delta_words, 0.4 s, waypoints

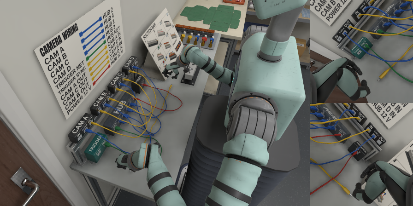R 89 754 925, 0 100 0, -93 0 36, 8, tips 15 25 90, 15 54 92, 6 36 62. L -105 767 386, 0 100 0, 93 0 -36, 8, tips 14 -25 90, 15 -54 92, 5 -36 62. Base. Camera 829, 0 72 70, 100 0 0

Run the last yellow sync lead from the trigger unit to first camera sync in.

R right 4 down 16 away 2 cw 5 open 1t500500500i500500500m500500500 L right 1 down 3 ccw 1 close 1t500500500i500500500m500500499 B500500500
